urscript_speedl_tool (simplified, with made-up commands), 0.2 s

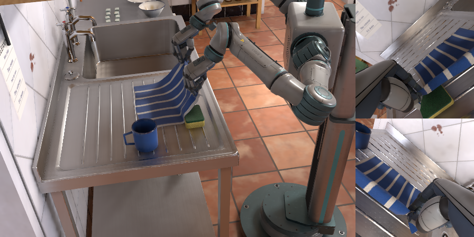R -18 704 1350, -2 100 -5, -98 -3 -20, 0, tips 14 40 122, 21 52 120, 6 51 122, -8 28 64, -17 31 57. L 20 703 1127, 1 100 0, 99 -1 14, 0, tips 16 -43 122, 23 -56 121, 6 -51 124, -8 -29 64, -17 -31 56. Camera 1720, -3 59 81, 100 5 0

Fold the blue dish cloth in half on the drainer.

right: speedl(in_tool([-0.001, 0.007, 0.003, 0.00, 0.00, 0.00]), a=5)
right: rq_move(255)
right: set_thumb([0.000, 0.000, 0.000])
right: set_index([0.000, 0.000, 0.000])
right: set_middle([0.000, 0.000, 0.000])
right: set_ring([0.000, 0.000, 0.000])
right: set_little([0.000, 0.000, 0.000])
left: speedl(in_tool([0.002, -0.008, 0.001, 0.00, 0.00, 0.00]), a=5)
left: rq_move(254)
left: set_thumb([0.000, 0.000, 0.000])
left: set_index([0.000, 0.000, 0.000])
left: set_middle([0.000, 0.000, 0.000])
left: set_ring([0.000, 0.000, 0.000])
left: set_little([0.000, 0.000, 0.000])
